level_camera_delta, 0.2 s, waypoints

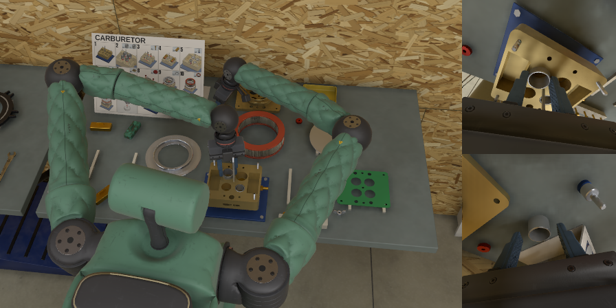R -77 1476 1517, -30 94 16, -47 0 -88, 58. L -44 1408 1134, 3 98 -17, 99 0 14, 35. Base. Camera 1512, -2 76 65, 100 2 0

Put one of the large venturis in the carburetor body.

R500501500 L500504500500500500465 B500500500
